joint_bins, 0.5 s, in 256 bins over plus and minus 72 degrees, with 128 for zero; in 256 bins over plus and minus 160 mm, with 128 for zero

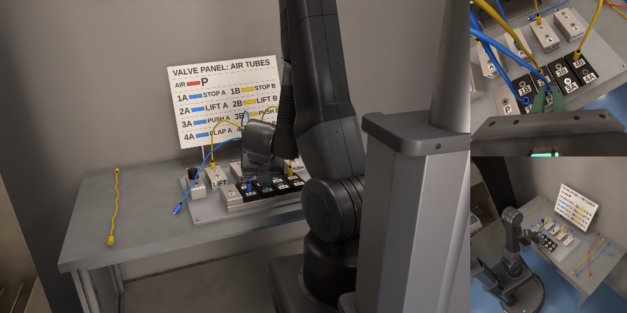R joints -16 26 137 -132 24 160, 413 75 80, 58 -15 -80, -25 -97 0, 14. Torso joints 465. Base. Camera -451 244 523, 92 -9 -38, -13 -99 -7

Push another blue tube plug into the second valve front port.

130 134 128 117 132 138 0 128 128 128 128
